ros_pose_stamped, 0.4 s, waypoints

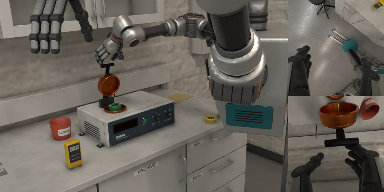R 749 -334 370, 61 -34 -71, 48 87 0, 63, tips 0 -41 145, 23 32 146, 0 39 146, -23 31 147. L 382 453 568, 0 0 -100, 0 -100 0, 126, tips 0 76 145, 23 -74 147, 0 -74 147, -23 -74 147. Base. Camera -13 994 639, 38 -88 -29, -92 -38 -5
right_pose: {position: {x: 0.7492, y: -0.3340, z: 0.3698}, orientation: {x: 0.232, y: 0.896, z: -0.095, w: 0.367}}
right_gripper: {position: 0.0627}
right_thumb: {thumb_x: 0.0000, thumb_y: -0.0409, thumb_z: 0.1449}
right_index: {index_x: 0.0230, index_y: 0.0316, index_z: 0.1459}
right_middle: {middle_x: 0.0000, middle_y: 0.0394, middle_z: 0.1465}
right_ring: {ring_x: -0.0230, ring_y: 0.0306, ring_z: 0.1469}
left_pose: {position: {x: 0.3823, y: 0.4530, z: 0.5679}, orientation: {x: 1.000, y: 0.000, z: 0.000, w: 0.001}}
left_gripper: {position: 0.1261}
left_thumb: {thumb_x: 0.0000, thumb_y: 0.0757, thumb_z: 0.1449}
left_index: {index_x: 0.0230, index_y: -0.0741, index_z: 0.1465}
left_middle: {middle_x: 0.0000, middle_y: -0.0741, middle_z: 0.1465}
left_ring: {ring_x: -0.0230, ring_y: -0.0741, ring_z: 0.1465}
base: {forward: 0.0000, left: 0.0000, turn_left: 0.000}

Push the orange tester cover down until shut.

right_pose: {position: {x: 0.7131, y: -0.3142, z: 0.3531}, orientation: {x: 0.230, y: 0.890, z: -0.100, w: 0.382}}
right_gripper: {position: 0.0630}
right_thumb: {thumb_x: 0.0000, thumb_y: -0.0413, thumb_z: 0.1450}
right_index: {index_x: 0.0230, index_y: 0.0331, index_z: 0.1469}
right_middle: {middle_x: 0.0000, middle_y: 0.0388, middle_z: 0.1465}
right_ring: {ring_x: -0.0230, ring_y: 0.0299, ring_z: 0.1468}
left_pose: {position: {x: 0.3826, y: 0.4528, z: 0.5679}, orientation: {x: 1.000, y: 0.000, z: 0.000, w: 0.000}}
base: {forward: -0.0001, left: 0.0000, turn_left: 0.000}
